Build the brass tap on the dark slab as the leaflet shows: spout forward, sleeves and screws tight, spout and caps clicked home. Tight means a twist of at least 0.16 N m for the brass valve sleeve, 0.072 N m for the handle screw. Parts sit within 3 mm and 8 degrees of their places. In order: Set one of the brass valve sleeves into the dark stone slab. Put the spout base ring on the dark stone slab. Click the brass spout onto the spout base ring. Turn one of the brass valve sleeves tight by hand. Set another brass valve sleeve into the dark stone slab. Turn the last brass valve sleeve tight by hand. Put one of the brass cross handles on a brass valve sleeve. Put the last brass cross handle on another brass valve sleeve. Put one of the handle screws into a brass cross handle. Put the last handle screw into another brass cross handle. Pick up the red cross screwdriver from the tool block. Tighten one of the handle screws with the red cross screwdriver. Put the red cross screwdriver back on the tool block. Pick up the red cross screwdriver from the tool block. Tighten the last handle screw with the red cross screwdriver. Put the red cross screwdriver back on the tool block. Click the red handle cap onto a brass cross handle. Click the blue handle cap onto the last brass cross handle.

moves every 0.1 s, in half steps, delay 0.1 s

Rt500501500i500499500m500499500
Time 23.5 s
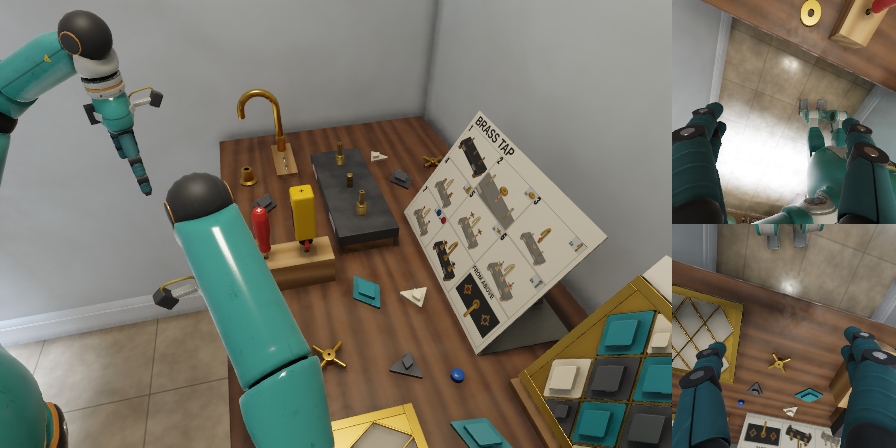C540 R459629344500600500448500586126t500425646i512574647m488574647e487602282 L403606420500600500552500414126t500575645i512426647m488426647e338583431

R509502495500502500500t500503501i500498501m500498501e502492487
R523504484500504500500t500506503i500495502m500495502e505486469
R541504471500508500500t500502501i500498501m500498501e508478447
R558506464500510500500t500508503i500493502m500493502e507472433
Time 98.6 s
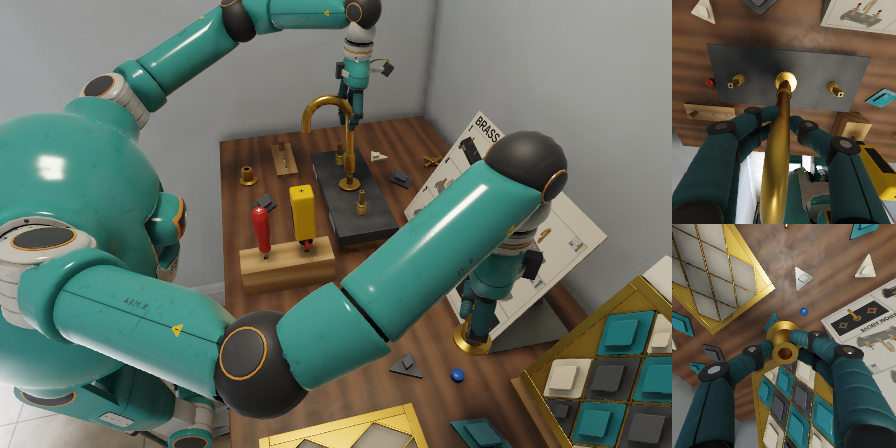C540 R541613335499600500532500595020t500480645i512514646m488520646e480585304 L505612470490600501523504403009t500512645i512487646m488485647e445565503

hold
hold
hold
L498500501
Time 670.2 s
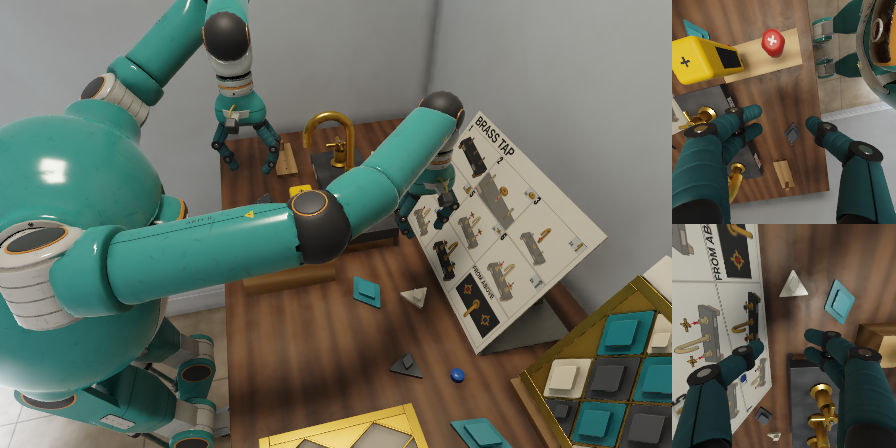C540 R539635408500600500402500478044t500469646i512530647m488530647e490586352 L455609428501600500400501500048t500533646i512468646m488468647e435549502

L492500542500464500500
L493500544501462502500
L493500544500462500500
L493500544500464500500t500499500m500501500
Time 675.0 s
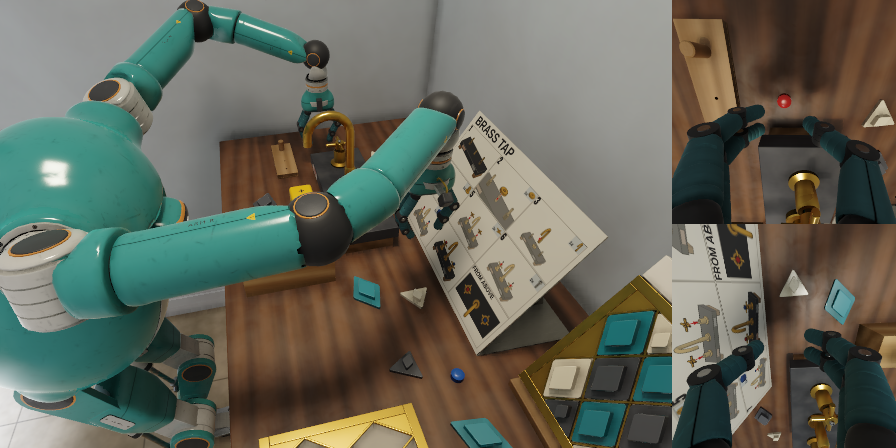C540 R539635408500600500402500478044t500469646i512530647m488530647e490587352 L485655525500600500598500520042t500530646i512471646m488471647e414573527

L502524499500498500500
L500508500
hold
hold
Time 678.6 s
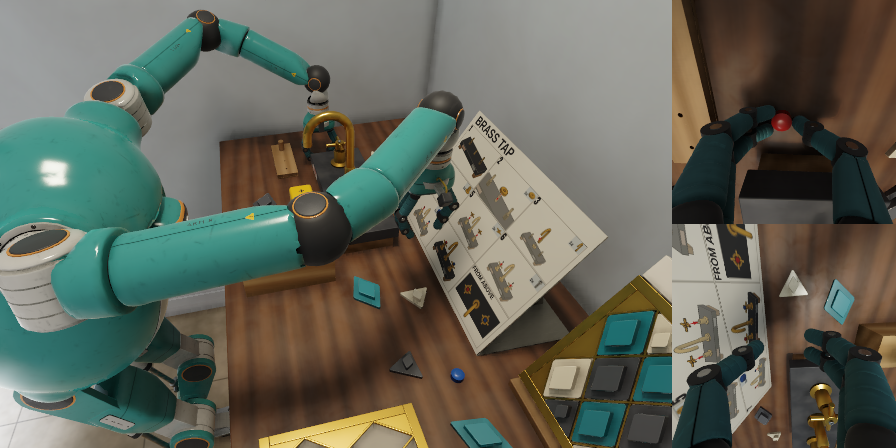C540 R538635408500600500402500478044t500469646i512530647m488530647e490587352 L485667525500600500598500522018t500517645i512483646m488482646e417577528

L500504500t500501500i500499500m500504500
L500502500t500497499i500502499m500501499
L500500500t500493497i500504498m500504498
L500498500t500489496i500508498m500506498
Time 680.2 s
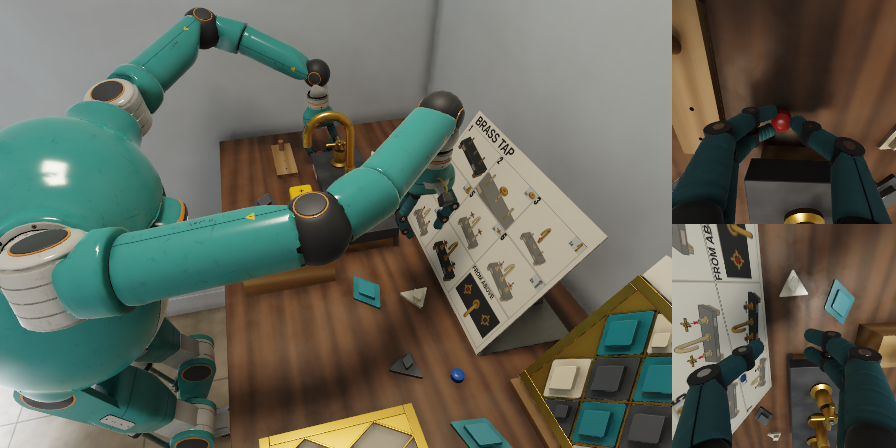C540 R539635408500600500402500478044t500469646i512530647m488530647e490587352 L485661525500600500598500522014t500515645i512485646m488484646e415575528

L500456500e490480499
L501446497
L501442497
L499450498501498502500
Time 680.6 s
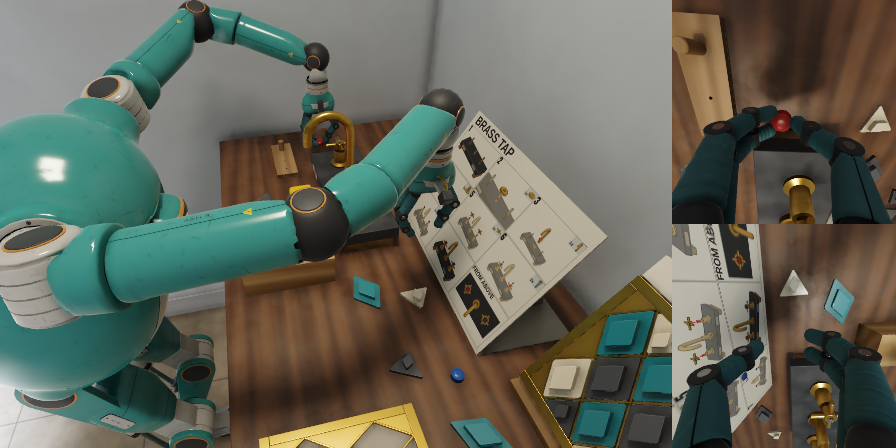C540 R538635407500600500402500478044t500469646i512530647m488530647e489586352 L485650525500600500598500522014t500515645i512485646m488484646e413571528

L502444496500496500500
L505440488500492500500
L508438479500488500500
L515442470500486500500
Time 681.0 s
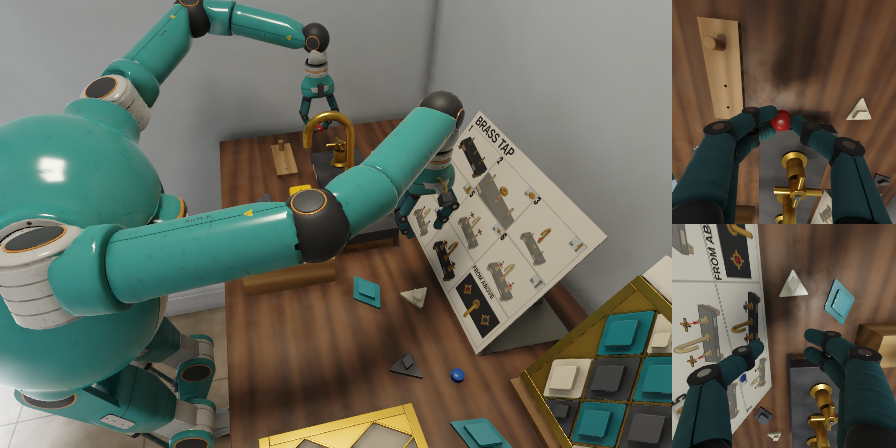C540 R538635408500600500402500478044t500469646i512530647m488530647e489586352 L486637523501600500596499527014t500515645i512485646m488484646e412568527

L519452466500486500500
L520468463500486500500e523482484
L522484459500486500500
L527494451500486500500
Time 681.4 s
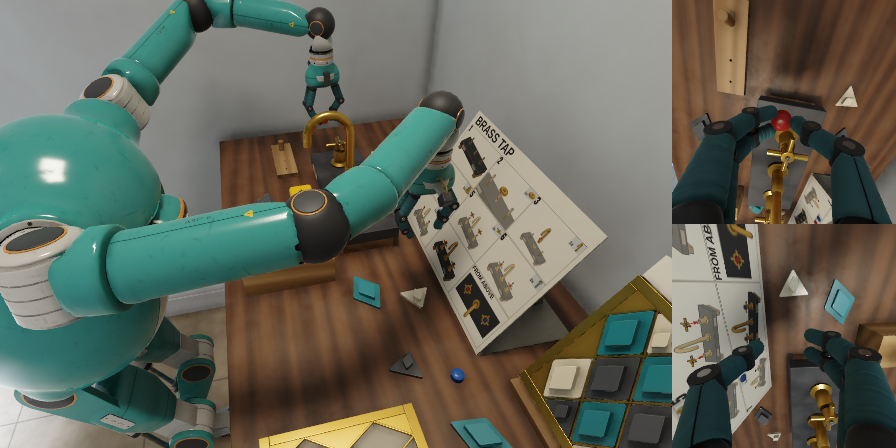C540 R538635408500600500402500478044t500469646i512530647m488530647e490586352 L490630514501600500593499538014t500515645i512485646m488484646e416565524

L532498444500486500500
L534500440500486500500
L535500442498486501500
L526500457498486501500
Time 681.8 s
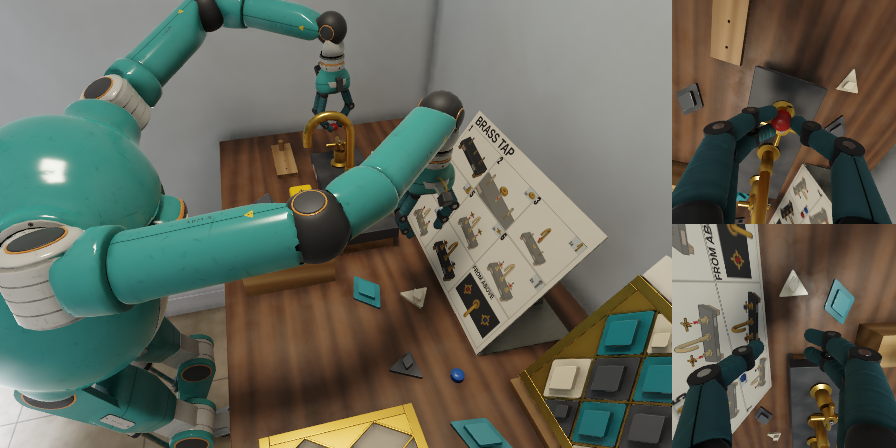C540 R539635408500600500402500478044t500469646i512530647m488530647e490586352 L498629502500600500588500547014t500515645i512485646m488484646e425564519

L514502473500488500500
L506510487
L502518496
L498514501
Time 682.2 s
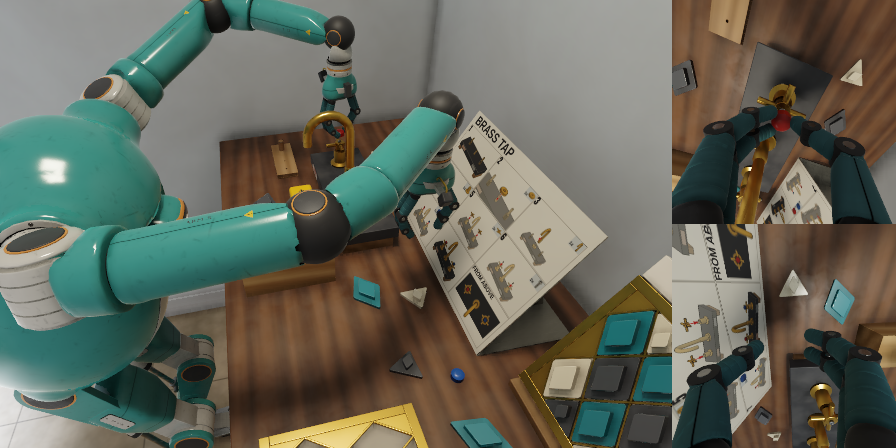C540 R538635408500600500402500478044t500469646i512530647m488530647e490586352 L500632498500600500585500552014t500515645i512485646m488484646e428564517

Le497494499
hold
hold
L501506502
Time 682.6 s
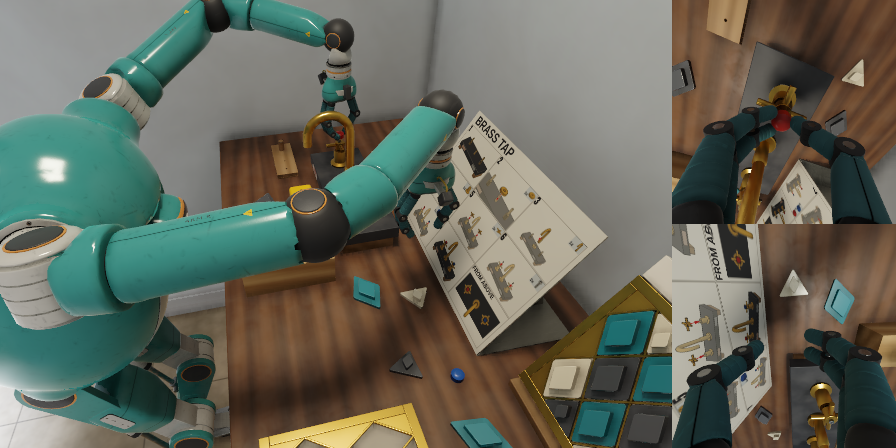C540 R538635408500600500402500478044t500469646i512530647m488530647e489586352 L499632498500600500585500552014t500515645i512485646m488484646e428563517

L502506503
L501506502
L501508502
hold
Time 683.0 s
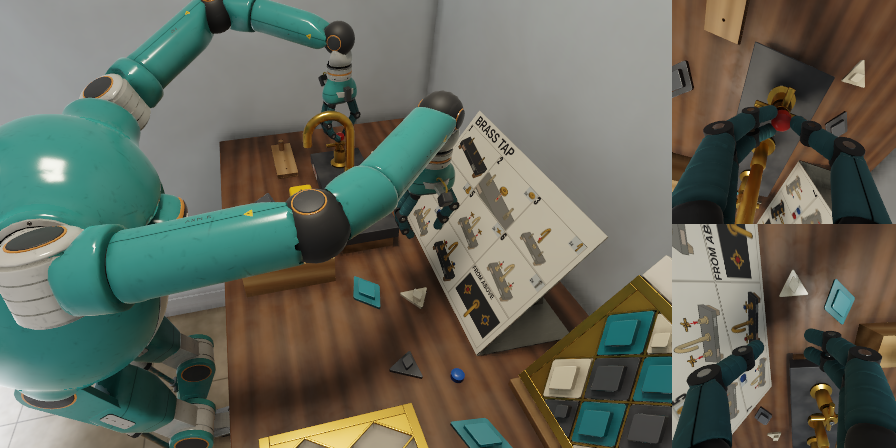C540 R539635408500600500402500478044t500469646i512530647m488530647e489586352 L500634499500600500585500552014t500515645i512485646m488484646e428564517

L500504500
hold
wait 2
L499502498
hold
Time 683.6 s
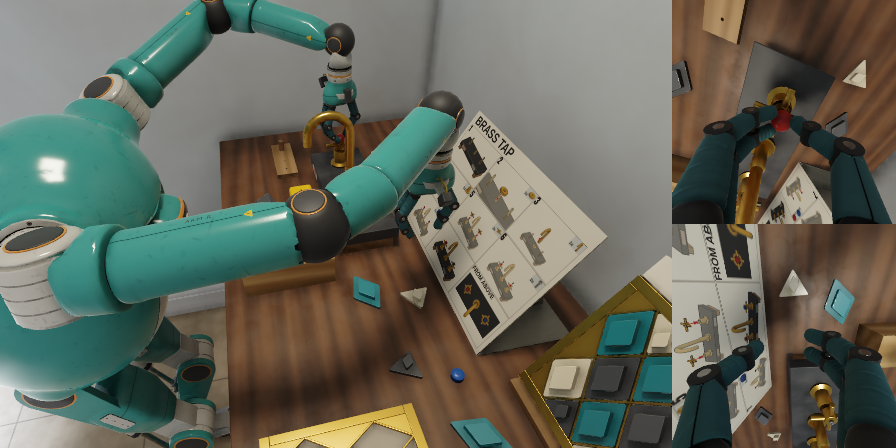C540 R539635408500600500402500478044t500469646i512530647m488530647e489586352 L500634499500600500585500552014t500515645i512485646m488484646e428564517

hold
hold
L500502500m500508497
hold
L500502500
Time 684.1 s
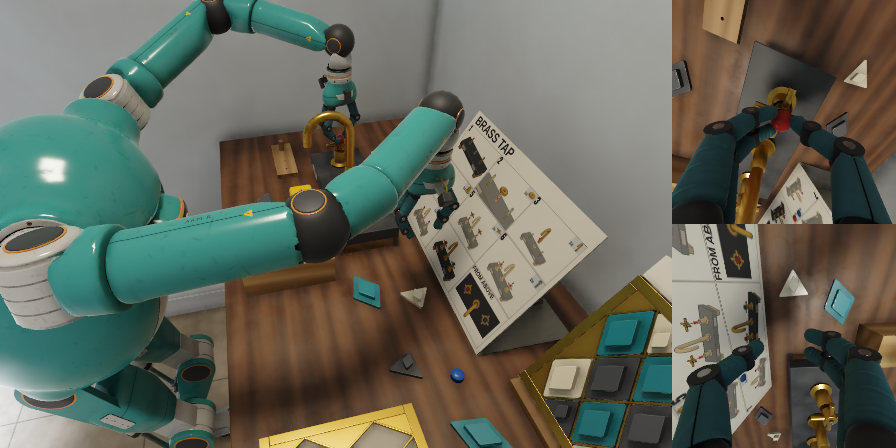C540 R539635408500600500402500478044t500469646i512530647m488530647e489586352 L500635498500600500585500552014t500515645i512485646m488484646e428564517

hold
hold
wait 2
L500502500
L502504499
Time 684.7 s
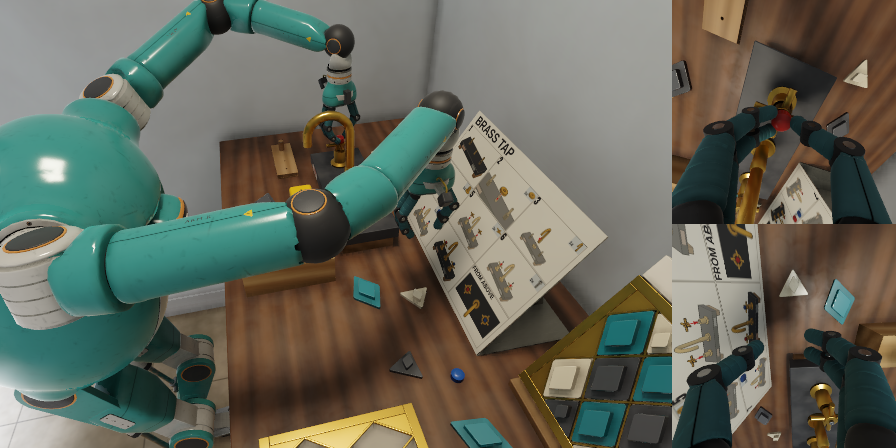C540 R539635408500600500402500478044t500469646i512530647m488530647e489586352 L499635498500600500585500552014t500515645i512485646m488484646e428564517

L501506502
L500506500
L497506499
hold
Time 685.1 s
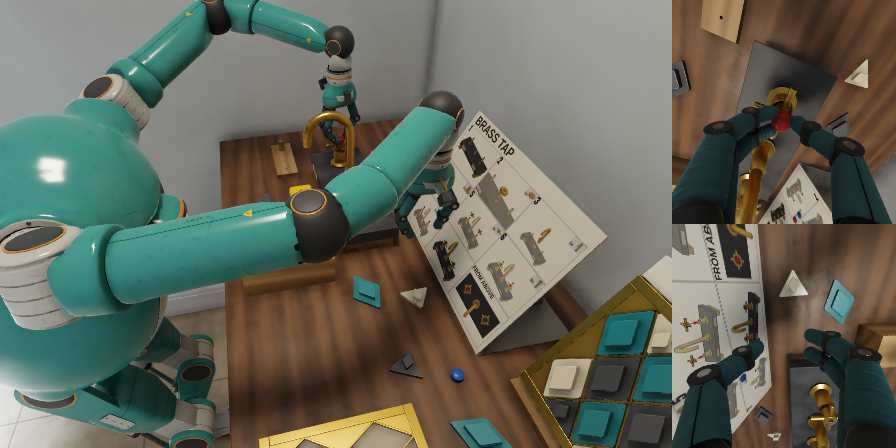C540 R538635408500600500402500478044t500469646i512530647m488530647e489586352 L499635498501600500585499552013t500515645i512485646m488484646e428565517

L498508501
hold
hold
Lt500488495i500508497m500509496
Lt500480491i500515494m500516493
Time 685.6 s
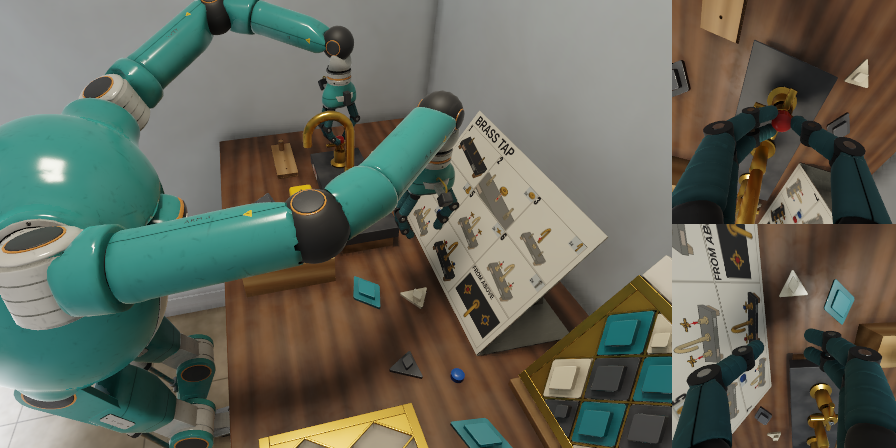C540 R538635408500600500402500478044t500469646i512530647m488530647e489586352 L499636498501600500585499552013t500515645i512485646m488485646e428565517

L500508500t500476488i500518492m500519491
L500510500t500476488i500518492
L498514501m500519492
L498516501
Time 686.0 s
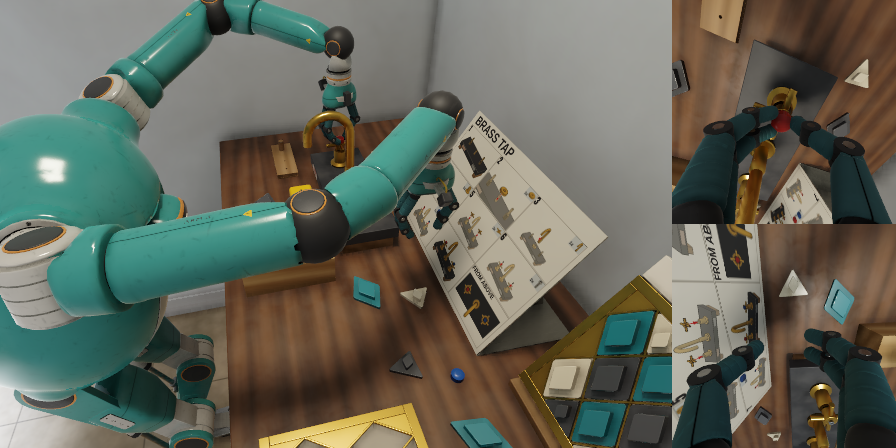C540 R538635408500600500402500478044t500469646i512530647m488530647e489586352 L499636498501600500585499552012t500514644i512486645m488485645e428565517

L500518500
L500520500
L500524500
L500526500t500476487m500518493
L501528502
L501530502
hold
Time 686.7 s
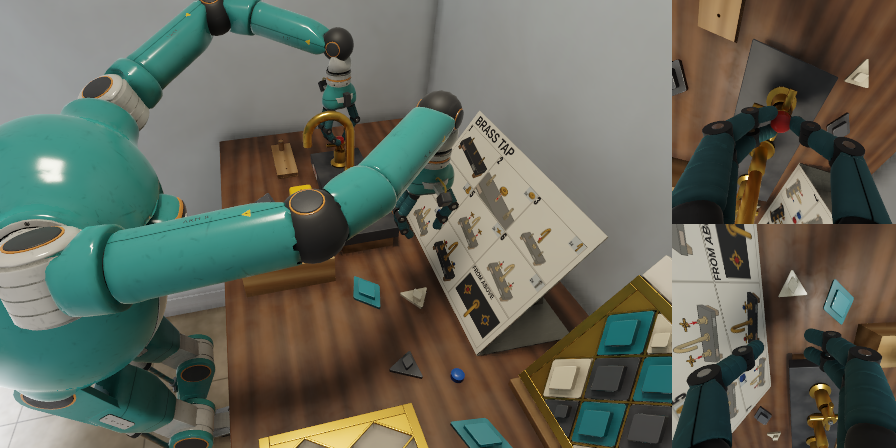C540 R538635407500600500402500478044t500469646i512530647m488530647e489586352 L500636498501600500585499552011t500513643i512485645m488485645e428565517

hold
L498524501
L497520499
L499514498
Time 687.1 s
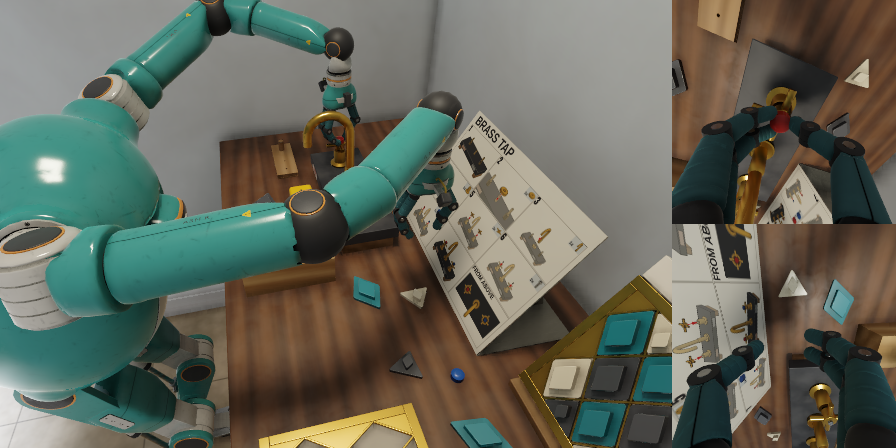C540 R538635407500600500402500478044t500469646i512530647m488530647e489586352 L500636498501600500585499552011t500513643i512485645m488485645e428565517

L498508497
L498506497
L499504498
hold
L499504498
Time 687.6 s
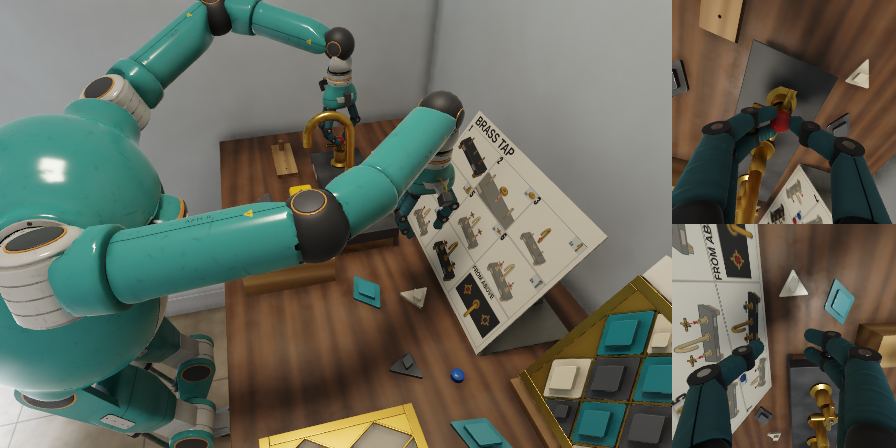C540 R539635408500600500402500478044t500469646i512530647m488530647e489586352 L500636498501600500585499552011t500513643i512485645m488485645e428565517

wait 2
L499502498t500482492i500515495m500515495
L496500498t500487495i500511497m500511497
L497498499t500490497i500509498m500508498
L499494498t500491497i500506498m500506498
L499494498t500493497i500505498m500505498
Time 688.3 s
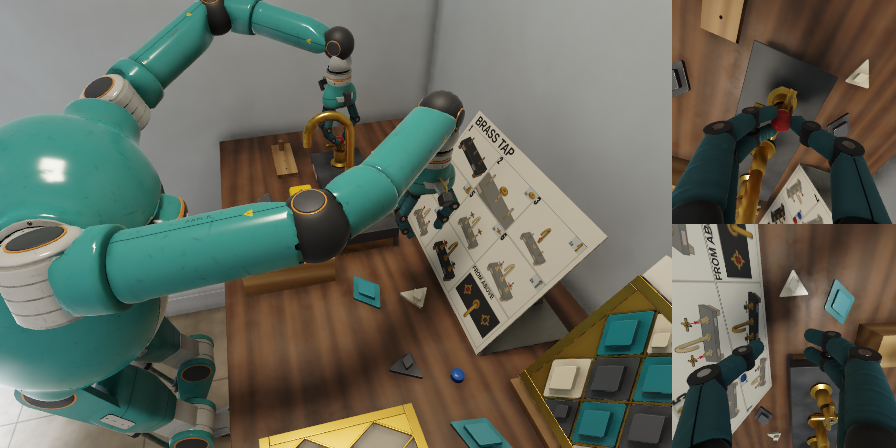C540 R539635408500600500402500478044t500469646i512530647m488530647e489586352 L499636498500600500585500552013t500515645i512485646m488484646e428565517

L499494498t500493498i500504499m500504499
Lt500494498i500503499m500503499
Lt500495498
Li500503499m500503499
Lt500495498i500502499m500502499
Lt500496498
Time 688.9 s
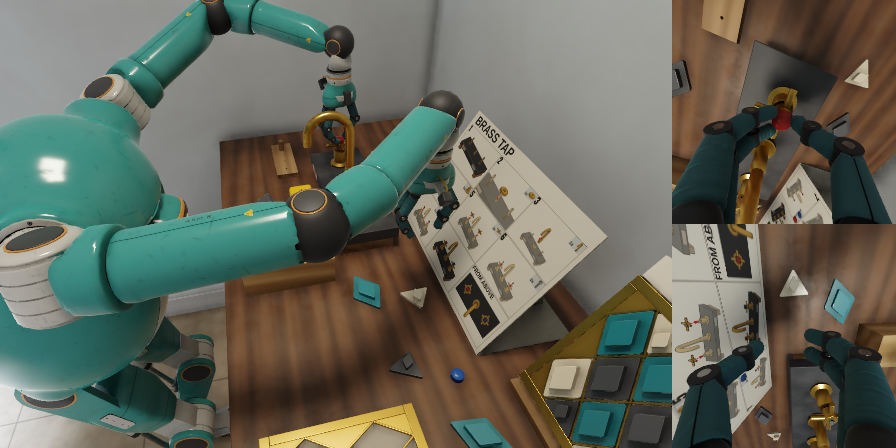C540 R539635408500600500402500478044t500469646i512530647m488530647e489586352 L499635498500600500585499552015t500516645i512484646m488484646e428565518

Lt500499500i500501500m500501500
Lt500501500i500499500m500499500
L500498500t500502500i500498500m500498500
Lt500503500i500497500m500496500
Lt500504500i500496500m500495500
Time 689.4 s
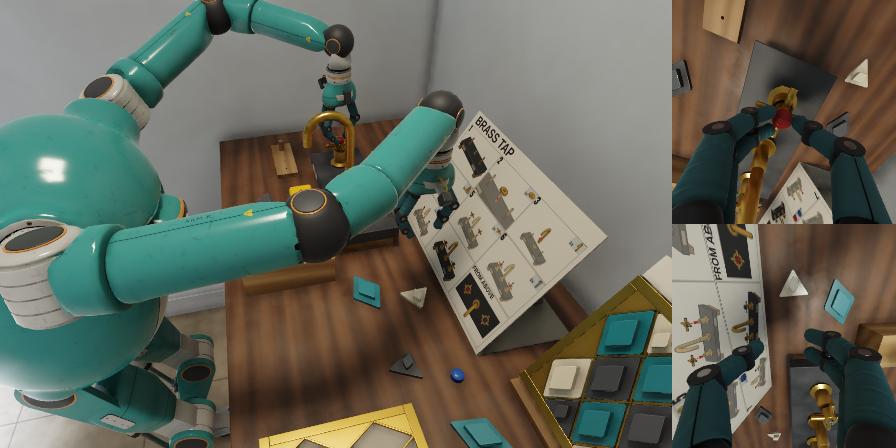C540 R539635408500600500402500478044t500469646i512530647m488530647e489586352 L499635498501600500585499552018t500518646i512483647m488482646e428565517

Lt500512500i500488500m500488500
Lt500515500i500486500m500487500
hold
hold
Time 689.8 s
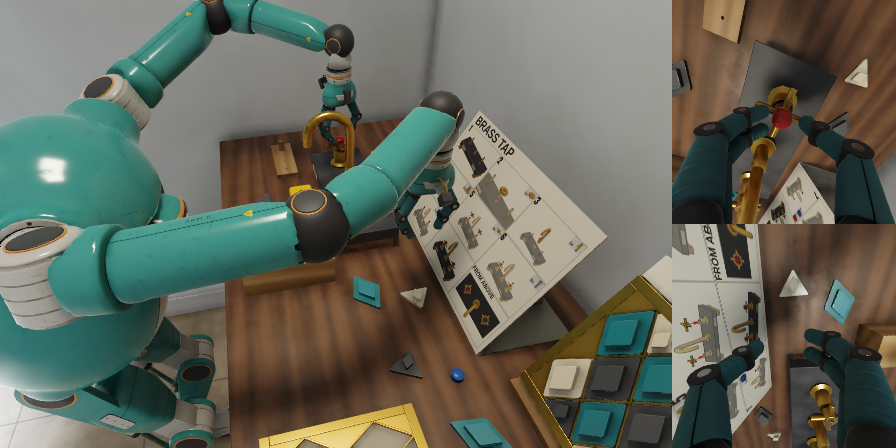C540 R539635408500600500402500478044t500469646i512530647m488530647e489586352 L499635498500600500585500552042t500530646i512471647m488471647e428565517

hold
hold
hold
hold
R502500487500506500500 L500490500i500499500m500499500
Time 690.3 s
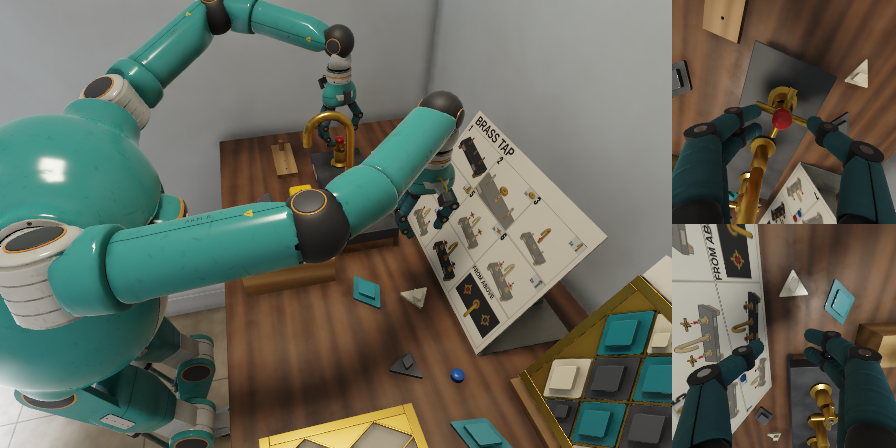C540 R539635408500600500402500478044t500469646i512530647m488530647e489586352 L499635498500600500585500552050t500534646i512467647m488467647e428565517

R502500476500514500500 L500480500t500502500i500497500m500497500
R504500463500522500500 L500470500
R506502455500528500500 L500466500t500504500i500496500m500496500
R509504448500534500500 L493470504
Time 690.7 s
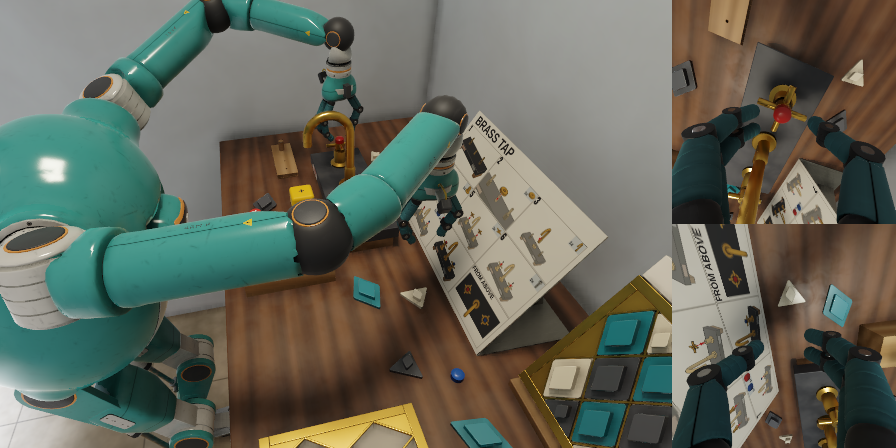C540 R539635400500600500400500493044t500469646i512530647m488530647e490586345 L499629498500600500585500552054t500536646i512465647m488465647e427563517

R509504448501536502500 L483478507t500504500i500497500m500496500
R510506446501538502500 L471484510t500504500i500496500m500496500
R509506444498538501500 L460488512i500496500m500496500
R509508444498536501500 L459494513t500503500
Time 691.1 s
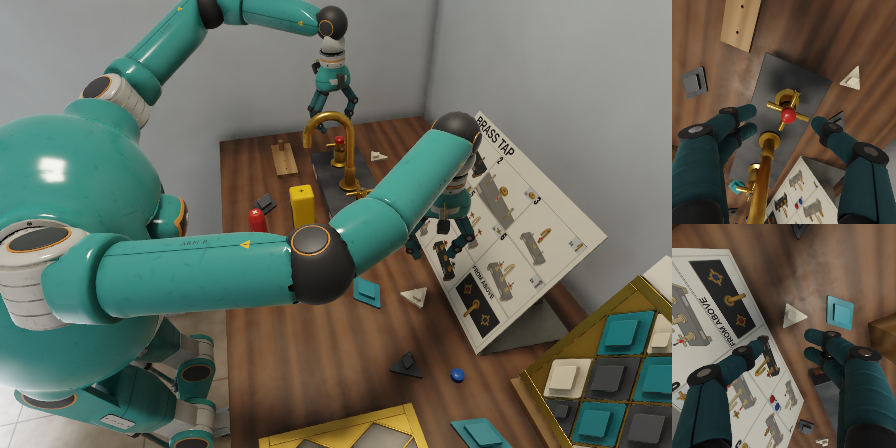C540 R541636388500600500402500522044t500469646i512530647m488530647e490588335 L493625500501600500585499552063t500541646i512461647m488460647e421562520

R510508446500536500500 L461498513t500503500i500497500m500497500
R512508442500536500500 L462498515
R510510438500536500500 L461494516i500498500m500498500
R509512437500538500500e493500453 L462494515
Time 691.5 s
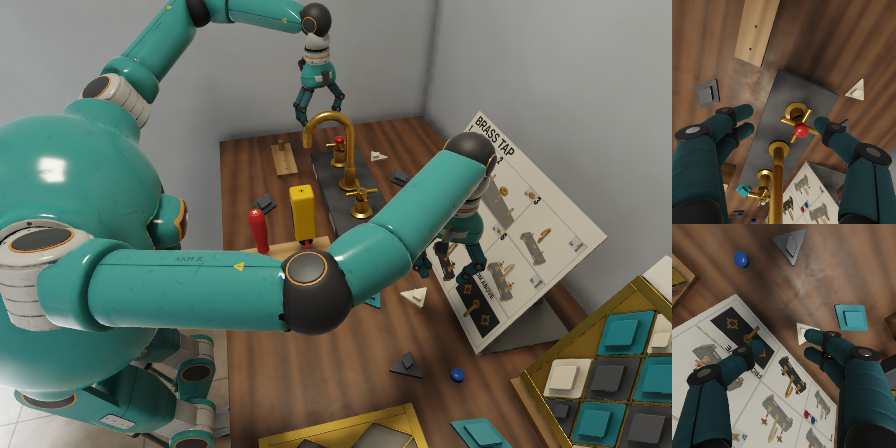C540 R544638376500600500412500548044t500469646i512530647m488530647e489589325 L485624503501600500585499552068t500543646i512458647m488458647e413562524

R509514437500538500500t500501500i500499500m500499500 L468496512e467496510
R509516437500536500500 L474498511
R510514438500536500500 L481496507
R509524441498538501500 L489504504
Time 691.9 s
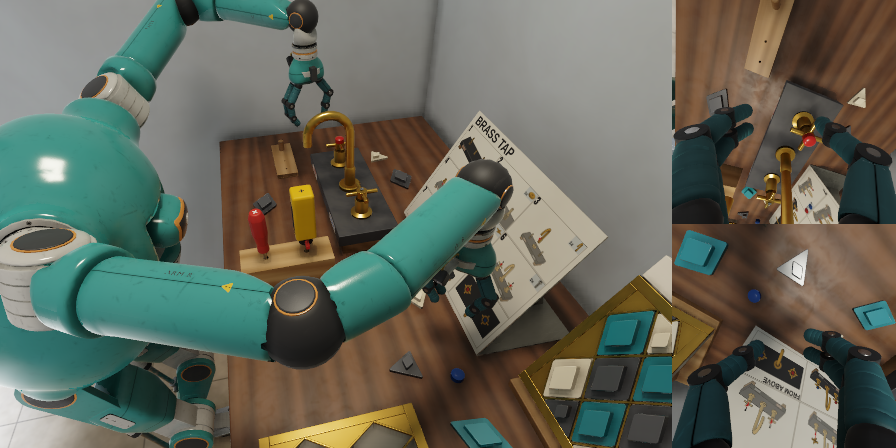C540 R546641362500600500429500570043t500469646i512529647m488530647e487590316 L479624506501600500585499552069t500543646i512458647m488458647e407562526

R510524446500538500500
R508528454500536500500 L500500500
R507532461500534500500
R504544472500528500500
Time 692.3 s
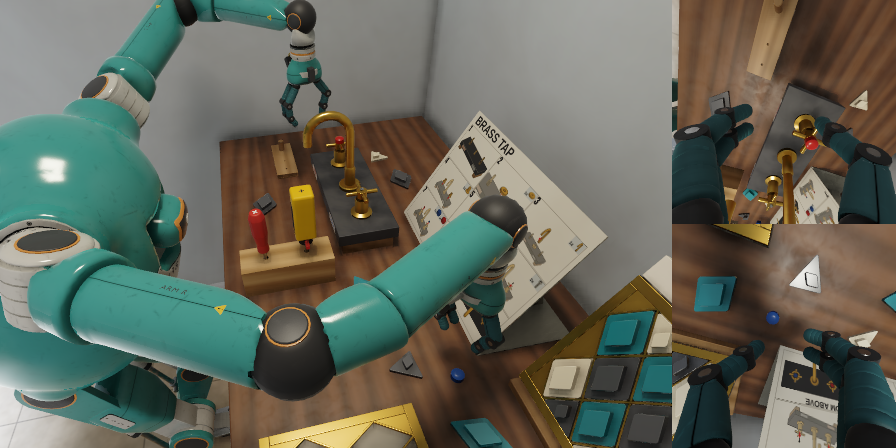C540 R547648351500600500451500587043t500470646i512529647m488529647e485593310 L478624506500600500585499552069t500543646i512458647m488458647e406562526

R500554481500520500500
R500554488500514500500
R502546492500510500500
R500526496500506500500
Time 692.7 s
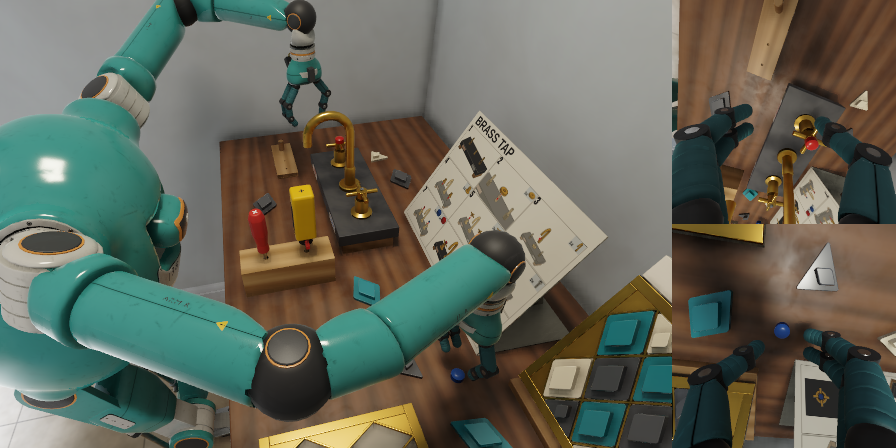C540 R548659348499600500462499593043t500470646i512529647m488529647e484598309 L478624506500600500585500552069t500543646i512458647m488458647e406562526

R499508498
hold
hold
R502508499t500501500m500499500
R502514496t500505499i500497499m500496499
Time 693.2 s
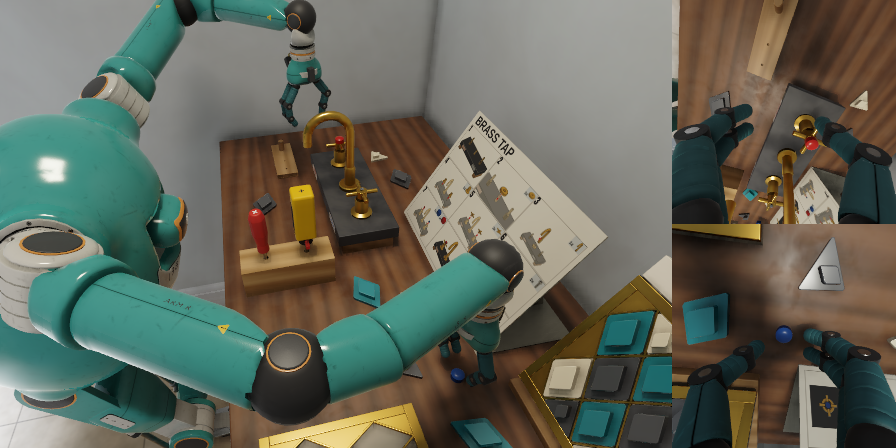C540 R548660348500600500463499593043t500470646i512529647m488529647e484599309 L478624506500600500585500552069t500543646i512458647m488458647e406562526

R501518495t500503500i500497500m500497500
R500518496t500505499i500497500m500496499
R498520497t500501500m500498500
R499518498t500504499i500498499m500497499
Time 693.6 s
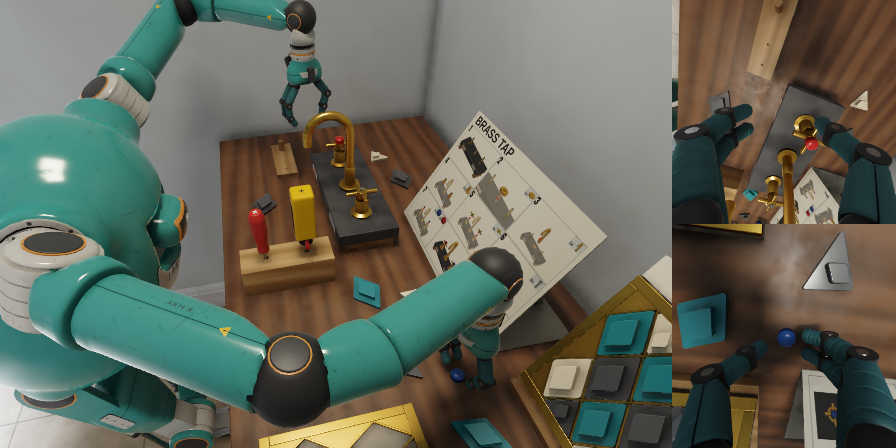C540 R548664347499600500463499593035t500474645i512527646m488526646e484601308 L478624506500600500585500552069t500543646i512458647m488458647e406562526

R502512499t500499500i500499500m500500501
hold
R500500500
hold
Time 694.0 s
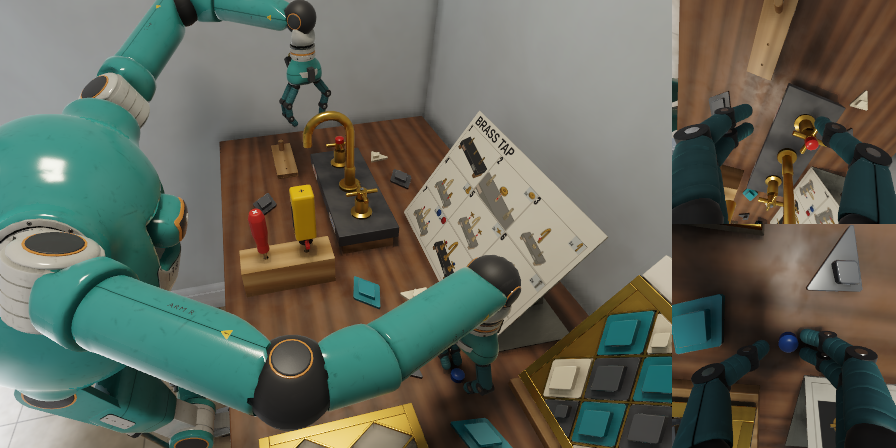C540 R548666347499600500463499593035t500474645i512526646m488526647e484601308 L478624506500600500585500552069t500543646i512458647m488458647e406562526

hold
R498500501m500500499
hold
R499504503
R499506503
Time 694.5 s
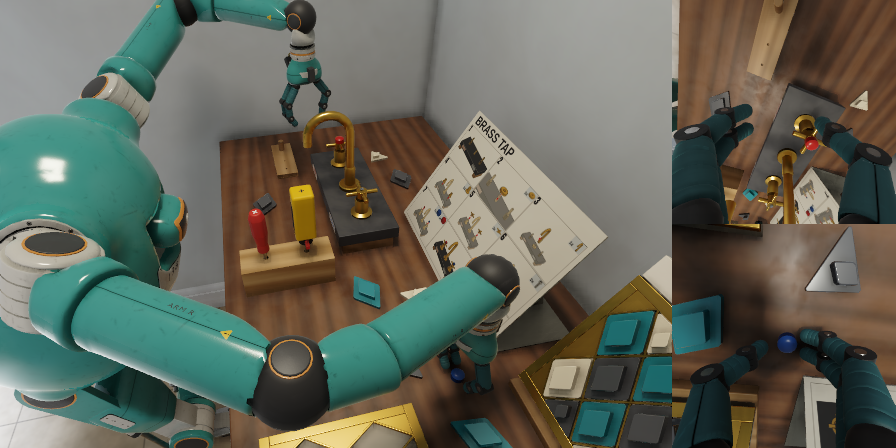C540 R548666347500600500463499593035t500474645i512525646m488525646e484601308 L478624506500600500585500552069t500543646i512458647m488458647e406562526

R499506503
R500506500
R500508500
R500506500
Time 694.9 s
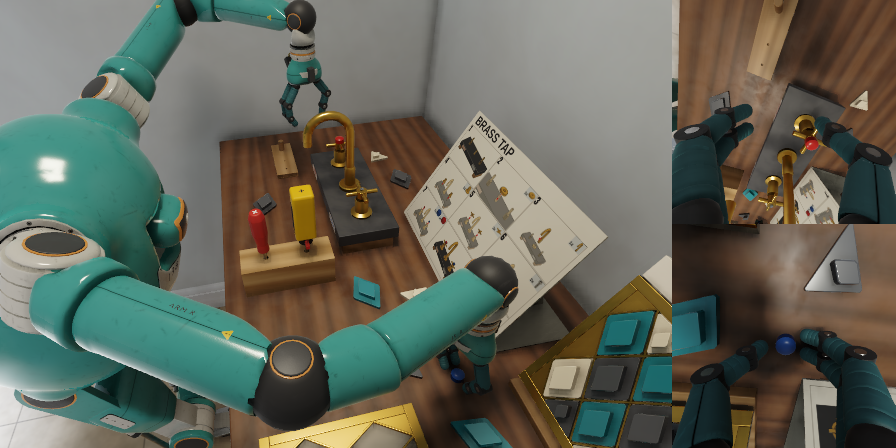C540 R548667347500600500463499593035t500473645i512525646m488525646e484602309 L478624506500600500585500552069t500543646i512458647m488458647e406562526

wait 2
Rt500500501
Rt500503501i500497501m500497501
Rt500504500i500496500m500496500
R500504500t500505500i500495500m500496500
Rt500506500i500495500m500495500
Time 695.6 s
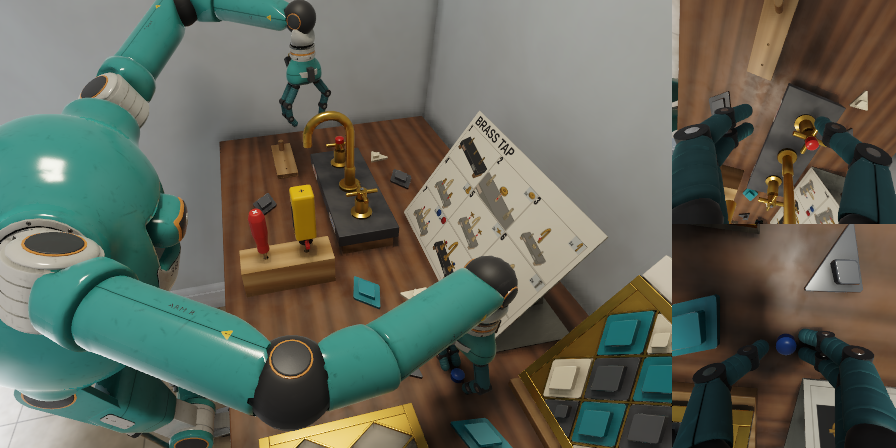C540 R548667347500600500463500593030t500475646i512522647m488522646e484602309 L478624506500600500585500552069t500543646i512458647m488458647e407562526

R500504500500500500500i500495500m500495500
Rt500505500i500495500m500495500
Rt500506500i500495500m500495500
Rt500506500i500495500m500495500
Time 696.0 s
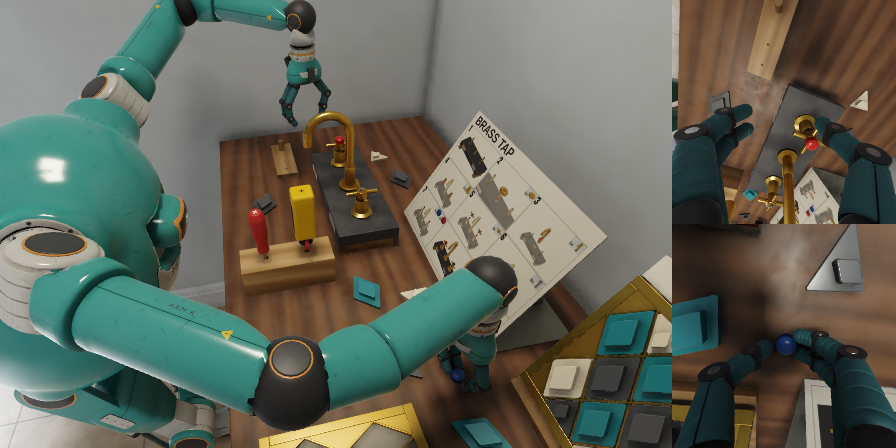C540 R548667347500600500463500593020t500480646i512517647m488517647e484602309 L478624506500600500585500552069t500543646i512458647m488458647e407562526

Rt500506500i500495500m500495500
Rt500501499i500495500m500495500
Rt500505498i500498499m500498499
R499504503t500509497i500495498m500496498
